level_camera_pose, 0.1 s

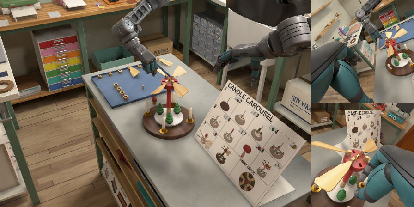R -25 701 1216, 15 98 10, 71 -4 -70, 9, tips 15 30 124, 15 64 125, 6 44 71, -10 40 66. L 249 495 838, -14 98 11, 77 18 -61, 96, tips 15 12 123, 21 -106 124, 4 -106 125, -13 -107 122. Base. Camera 956, 0 58 81, 100 1 0
R494675554515598510571496430009t500500500i500500500m500500500r500500500 L562624460486598511577518439096t500500500i500500500m500500500r500500500 B500500500

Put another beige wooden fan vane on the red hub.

R485681566511599503553497415009m500500502
